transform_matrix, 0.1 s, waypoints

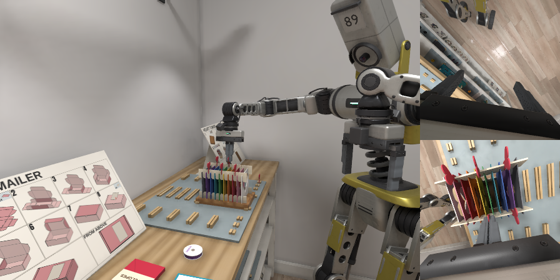R 455 -313 173, 9 12 -99, 81 -59 0, 1. L 320 240 252, 0 0 -100, 0 100 0, 110. Base. Camera 807 680 441, -26 -95 -17, -96 27 -2
right matrix: 0.581 0.809 0.090 0.455 0.800 -0.588 0.117 -0.313 0.148 0.004 -0.989 0.173; gripper: 0.001
left matrix: -1.000 0.000 0.001 0.320 0.000 1.000 -0.001 0.240 -0.001 -0.001 -1.000 0.252; gripper: 0.110
base: 0.000 0.000 0.000

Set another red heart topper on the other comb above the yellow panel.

right matrix: 0.580 0.810 0.089 0.455 0.800 -0.587 0.123 -0.313 0.152 0.000 -0.988 0.171; gripper: 0.000
left matrix: -1.000 -0.010 0.002 0.319 -0.010 1.000 -0.009 0.240 -0.002 -0.009 -1.000 0.252
base: 0.001 0.000 0.000
